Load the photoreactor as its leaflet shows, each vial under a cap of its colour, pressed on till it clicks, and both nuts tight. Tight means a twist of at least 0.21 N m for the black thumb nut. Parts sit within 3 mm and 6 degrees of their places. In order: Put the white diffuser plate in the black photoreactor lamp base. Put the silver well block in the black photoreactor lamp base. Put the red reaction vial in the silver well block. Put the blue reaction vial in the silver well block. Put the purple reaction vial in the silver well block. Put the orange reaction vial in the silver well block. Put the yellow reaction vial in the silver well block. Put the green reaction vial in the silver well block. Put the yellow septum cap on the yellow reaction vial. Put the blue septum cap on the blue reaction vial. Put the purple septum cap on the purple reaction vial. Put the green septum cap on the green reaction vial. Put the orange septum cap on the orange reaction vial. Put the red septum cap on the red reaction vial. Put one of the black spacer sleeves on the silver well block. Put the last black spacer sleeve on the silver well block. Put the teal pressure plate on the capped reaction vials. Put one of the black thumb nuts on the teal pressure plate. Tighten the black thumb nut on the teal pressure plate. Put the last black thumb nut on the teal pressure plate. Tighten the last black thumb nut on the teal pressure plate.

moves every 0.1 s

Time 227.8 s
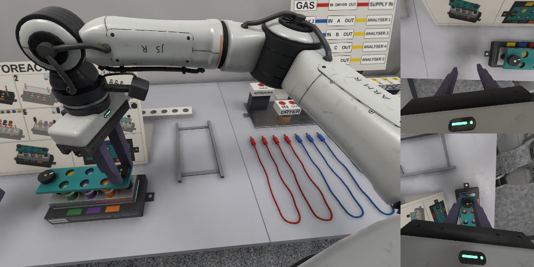C543 R459589309500600500484500401028e532530322 L391593293500600500596500527060e376534220 E475543

R500500500500515500500
R500500500500530500500
R500500500500544500500
R500500500500550500500
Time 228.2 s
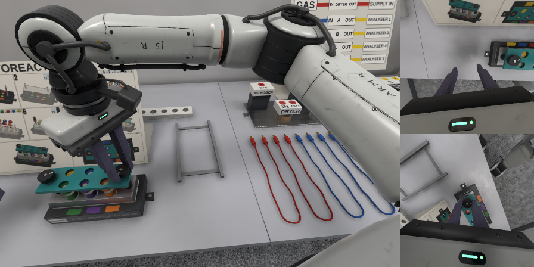C543 R459589309500600500444500417027e533528322 L391592293500600500596500527060e376534220 E475543

R500500500500552500500
R500500500500552500500
R500500500500552500500
R500500500500552500500
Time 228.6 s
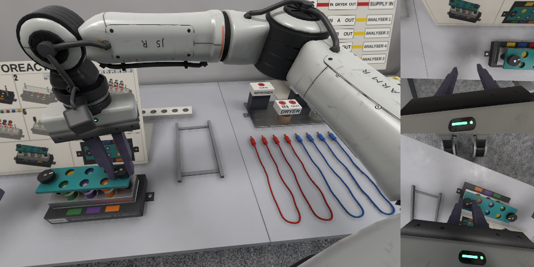C543 R459589309500600500402500481027e533526322 L391592293500600500596500527060e376534220 E475543

R500500500500552500500e500490498
R500500500500553500500
R500500500500553500500
R500499500500552499500
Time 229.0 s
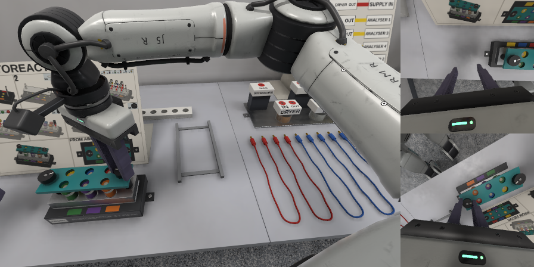C543 R459589309500600500418500557027e534523321 L391593293500600500596500527060e376534220 E475543

R500499500500552499500
R500499500500552500500
R499499500500552500500
R499499500500552499500
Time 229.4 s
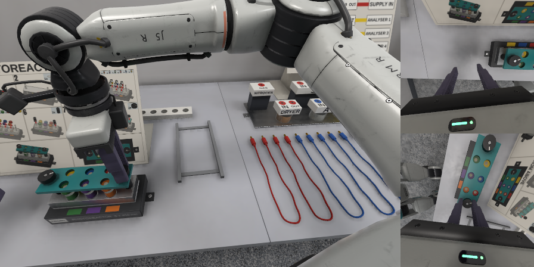C543 R459589309500600500482500598027e534520320 L391593293500600500596500527060e376534220 E475543

R499499500500552500500e499488495
R499499501500552500500
R499499501500552500500
R499499501500553500500
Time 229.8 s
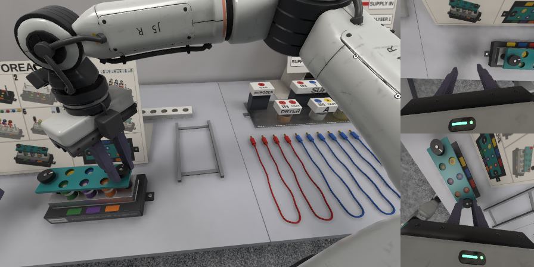C543 R459589309500600500557500582027e533515319 L391592293500600500596500527060e376534220 E475543

R499499501500553500500
R500499501500552500500
R500499501501553500500
R500499501501554500500
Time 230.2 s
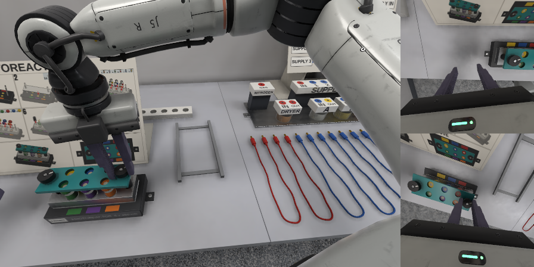C543 R459589309500600500598500519027e533512317 L391592293500600500596500527060e376534220 E475543

R500499501500554500500e498486493
R500499500500555500500
R500499500500551500500
R500499500500532500500
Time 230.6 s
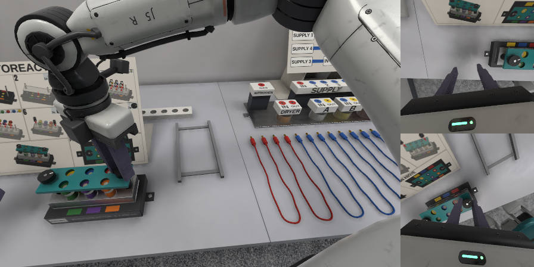C543 R459589309500600500584500445029e533506314 L391593293500600500596500527060e376534220 E475543

R500499500500512500500
hold
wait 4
R499499499
hold
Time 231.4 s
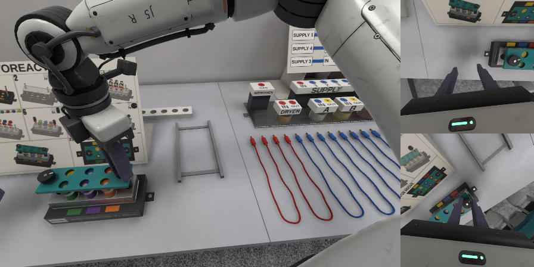C543 R459589309500600500577500436027e532506313 L391592293500600500596500527060e376534220 E475543

hold
R499499499500519500500
R499499499500535500500
R500499500500527500500
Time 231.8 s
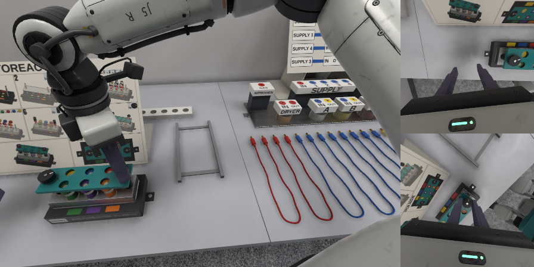C543 R459589309500600500556500417029e532504312 L391593293500600500596500527060e376534220 E475543

R500499501500512500500
hold
hold
R500499500500502500532
hold
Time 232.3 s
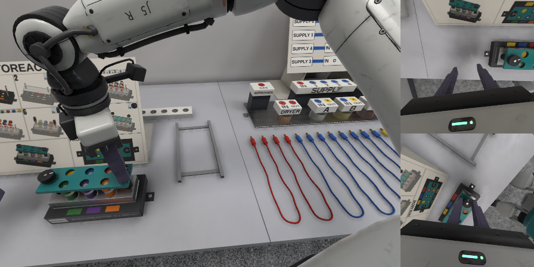C543 R459589309500600500552500414029e532504312 L391593293500600500596500527060e376534220 E475543

R500499500500501500500
hold
hold
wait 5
R500501500
